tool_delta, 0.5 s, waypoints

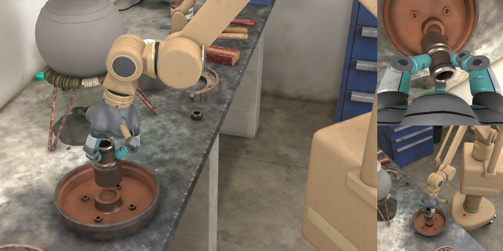R -178 690 975, -27 96 2, -96 -27 9, 37, tips 0 -27 118, 27 15 119, -25 14 119. Camera 838, -1 55 84, 100 1 0

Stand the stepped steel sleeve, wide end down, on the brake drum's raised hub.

R515491528500501499486t500514492i476488482m524488480
